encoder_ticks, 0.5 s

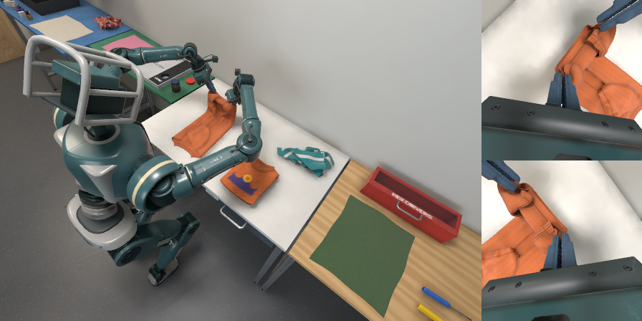R joints 97 24 -84 69 -81 71 -22, 612 -49 931, 26 41 -87, 91 -40 8, 4. L joints 100 30 -90 73 -73 68 -16, 601 80 932, 23 -45 -86, -86 -51 4, 4. Torso joints 250. Base. Camera -128 -610 1690, 51 33 -80, 63 -77 9
3147,2317,1087,2837,1126,2858,1799,4,3185,2387,1020,2881,1221,2825,1861,4,250,0,0,2048

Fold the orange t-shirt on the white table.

3170,2370,1125,2934,1177,2925,1671,3,3226,2422,1038,2970,1260,2886,1734,0,250,0,0,2048
